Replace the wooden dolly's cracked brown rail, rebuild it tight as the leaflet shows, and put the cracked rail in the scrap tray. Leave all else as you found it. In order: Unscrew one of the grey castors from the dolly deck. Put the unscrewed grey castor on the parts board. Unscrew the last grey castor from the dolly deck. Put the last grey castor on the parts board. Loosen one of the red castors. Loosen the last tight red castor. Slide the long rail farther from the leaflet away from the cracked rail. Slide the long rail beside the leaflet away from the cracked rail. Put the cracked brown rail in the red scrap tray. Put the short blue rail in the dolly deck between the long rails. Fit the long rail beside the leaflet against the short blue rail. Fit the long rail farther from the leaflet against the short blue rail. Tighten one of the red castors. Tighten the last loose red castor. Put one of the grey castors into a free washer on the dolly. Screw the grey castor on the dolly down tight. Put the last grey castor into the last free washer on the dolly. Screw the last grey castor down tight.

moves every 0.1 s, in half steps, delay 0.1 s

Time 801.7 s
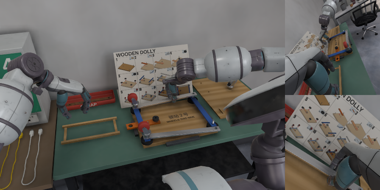C535 R534679496505600502475500597019t521536653i529575654m505576654e649601444 L431642424500600500417500444043t521473653i529410655m505411655e400624308

R502502501499500502500
R502502501 L500500500
hold
hold
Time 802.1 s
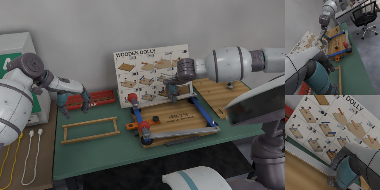C535 R534679497504600501475500597019t521536653i529575654m505576654e649602444 L431642424500600500417500444043t521473653i529410655m505411655e400624308

hold
R503502499
R502502501499500502500
R502502501
R502502501
Rt501526491m501492497
